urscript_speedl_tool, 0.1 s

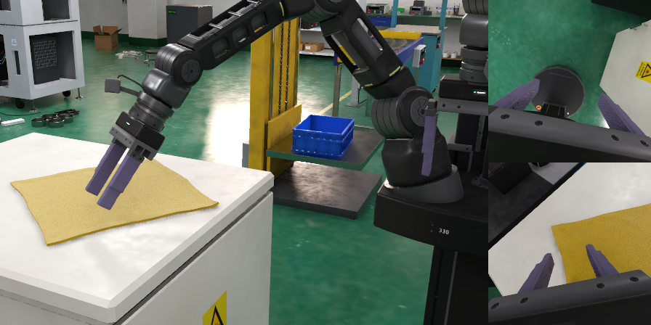R -243 367 898, -51 81 -30, -50 0 86, 62. L 349 286 808, 0 100 0, -91 0 42, 110. Camera 1347, 1 32 95, 100 -2 0

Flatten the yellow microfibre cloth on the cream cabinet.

speedl(in_tool([0.024, -0.049, 0.037, 0.02, 0.02, 0.02]), a=5) # right
rq_move(112) # right
speedl(in_tool([0.003, -0.001, 0.001, 0.00, 0.00, 0.00]), a=5) # left
rq_move(0) # left
